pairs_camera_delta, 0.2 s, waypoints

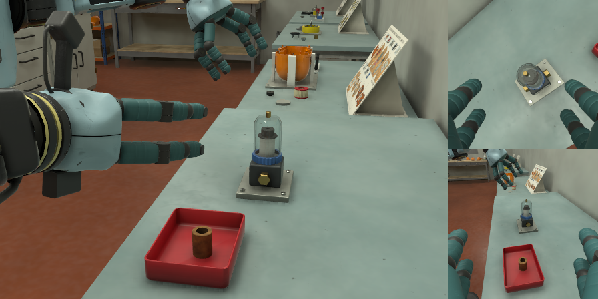R -91 -27 485, 35 -10 93, 93 13 -34, 112, tips 19 -66 131, 19 66 131, -19 66 131, -19 -66 131. L 26 -170 889, 54 83 13, -68 52 -52, 85, tips 19 51 131, 19 -51 131, -19 -51 131, -19 50 131. Base. Camera 410, 0 -93 -35

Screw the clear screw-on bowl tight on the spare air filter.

R: position x=+0 y=+0 z=+0 rotation rx=+0.0 ry=+0.0 rz=+0.2 | L: position x=-9 y=+1 z=+3 rotation rx=-7.6 ry=-6.1 rz=-5.3 grip=+1 thumb thumb_x=+0 thumb_y=+0 thumb_z=+0 index index_x=+0 index_y=+0 index_z=+0 middle middle_x=+0 middle_y=-1 middle_z=+0 ring ring_x=+0 ring_y=+0 ring_z=+0 | base forward=+0 left=+0 turn_left=+0.0
